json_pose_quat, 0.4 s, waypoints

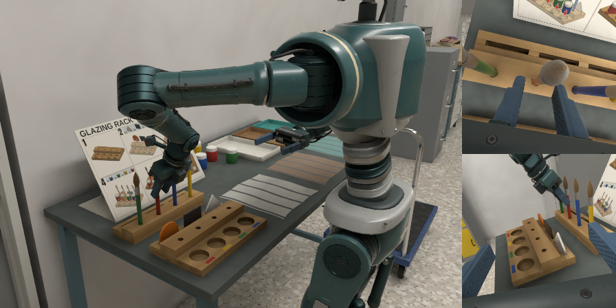R 329 -112 196, 25 96 -9, 97 -25 0, 110. L 496 214 120, 50 0 -87, 1 -100 0, 33. Base. Camera -287 925 614, 56 -75 -35, -80 -60 -1
{"right": {"position": [0.329, -0.112, 0.196], "rotation": [0.413, -0.583, -0.452, -0.534], "gripper": 0.110}, "left": {"position": [0.496, 0.214, 0.120], "rotation": [0.001, -0.966, -0.004, -0.259], "gripper": 0.033}, "base": [0.000, 0.000, 0.000]}

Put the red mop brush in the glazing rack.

{"left": {"position": [0.511, 0.214, 0.112], "rotation": [0.002, -0.966, -0.008, -0.259], "gripper": 0.030}}
